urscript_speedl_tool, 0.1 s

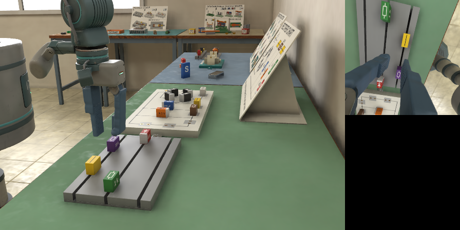R -161 265 699, 1 100 1, -95 0 30, 32. Base. Camera 356, -1 32 95, 100 2 0

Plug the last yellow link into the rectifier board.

speedl(in_tool([0.144, 0.026, 0.046, -0.02, -0.02, -0.23]), a=5)
rq_move(165)
set_base([0.000, 0.000, 0.00])
